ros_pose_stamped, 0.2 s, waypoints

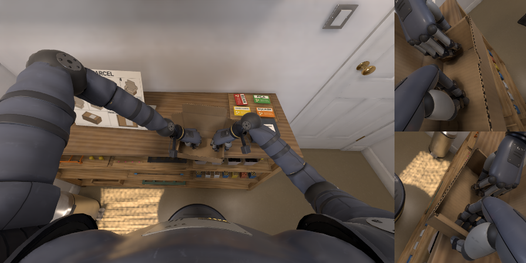R 428 -119 856, -2 -15 -99, 13 98 -15, 16, tips 16 34 123, 21 65 125, 4 66 124, -12 64 121, -28 64 109. L 453 20 837, 9 1 -100, -17 99 0, 0, tips 13 -49 121, 21 -47 124, 5 -52 125, -13 -51 122, -28 -53 109. Base. Head 0 56. Camera 118 0 1467, 56 0 -83, 0 -100 0
right_pose: {position: {x: 0.4282, y: -0.1187, z: 0.8562}, orientation: {x: -0.068, y: -0.995, z: 0.074, w: 0.006}}
right_gripper: {position: 0.0162}
right_thumb: {thumb_x: 0.0158, thumb_y: 0.0338, thumb_z: 0.1227}
right_index: {index_x: 0.0208, index_y: 0.0646, index_z: 0.1245}
right_middle: {middle_x: 0.0038, middle_y: 0.0655, middle_z: 0.1243}
right_ring: {ring_x: -0.0120, ring_y: 0.0642, ring_z: 0.1209}
right_little: {little_x: -0.0279, little_y: 0.0639, little_z: 0.1090}
left_pose: {position: {x: 0.4529, y: 0.0203, z: 0.8368}, orientation: {x: -0.085, y: 0.995, z: 0.002, w: 0.044}}
left_gripper: {position: 0.0000}
left_thumb: {thumb_x: 0.0126, thumb_y: -0.0488, thumb_z: 0.1212}
left_index: {index_x: 0.0209, index_y: -0.0467, index_z: 0.1241}
left_middle: {middle_x: 0.0053, middle_y: -0.0521, middle_z: 0.1252}
left_ring: {ring_x: -0.0127, ring_y: -0.0506, ring_z: 0.1215}
left_little: {little_x: -0.0277, little_y: -0.0531, little_z: 0.1093}
base: {forward: 0.0000, left: 0.0000, turn_left: 0.000}
head: {pan: 0.001, tilt: 0.976}

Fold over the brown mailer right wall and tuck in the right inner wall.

right_pose: {position: {x: 0.4294, y: -0.1198, z: 0.8523}, orientation: {x: -0.068, y: -0.995, z: 0.075, w: 0.008}}
right_gripper: {position: 0.0012}
right_thumb: {thumb_x: 0.0173, thumb_y: 0.0523, thumb_z: 0.1162}
right_index: {index_x: 0.0205, index_y: 0.0528, index_z: 0.1215}
right_middle: {middle_x: 0.0038, middle_y: 0.0601, middle_z: 0.1228}
right_ring: {ring_x: -0.0120, ring_y: 0.0627, ring_z: 0.1205}
right_little: {little_x: -0.0278, little_y: 0.0638, little_z: 0.1090}
left_pose: {position: {x: 0.4526, y: 0.0230, z: 0.8280}, orientation: {x: -0.084, y: 0.996, z: 0.006, w: 0.043}}
left_thumb: {thumb_x: 0.0208, thumb_y: -0.0791, thumb_z: 0.1015}
left_index: {index_x: 0.0189, index_y: -0.0285, index_z: 0.1136}
left_middle: {middle_x: 0.0053, middle_y: -0.0412, middle_z: 0.1188}
left_ring: {ring_x: -0.0127, ring_y: -0.0505, ring_z: 0.1215}
left_little: {little_x: -0.0275, little_y: -0.0538, little_z: 0.1093}
